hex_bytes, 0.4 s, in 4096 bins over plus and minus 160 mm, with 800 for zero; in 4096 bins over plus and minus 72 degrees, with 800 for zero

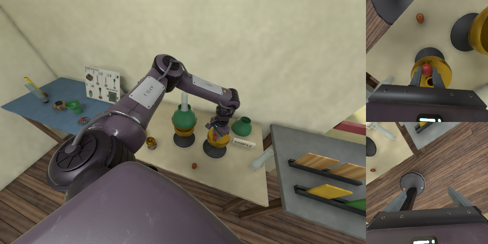R 446 278 -92, 0 100 0, 72 0 -69, 110. L 198 599 427, 0 100 0, -43 0 90, 26. Base. Head 44 48. Camera 797, 0 74 67, 100 0 0

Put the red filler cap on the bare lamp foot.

7FB8007FF80080080000080180387C800800800DC4800800800800800
